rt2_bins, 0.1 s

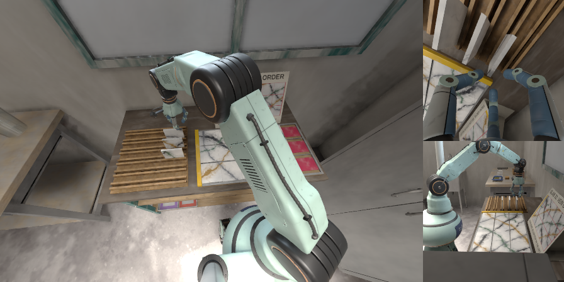R 517 330 151, -2 -1 -100, 100 0 -2, 42, tips 0 -29 147, 25 15 147, -25 14 147. Base. Head -6 57. Camera 37 204 710, 54 -5 -84, -10 -100 0

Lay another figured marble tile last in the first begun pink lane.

0 127 134 127 128 128 128 180 128 128 128 128 128 128 128 128 128 128 128 128 128 128
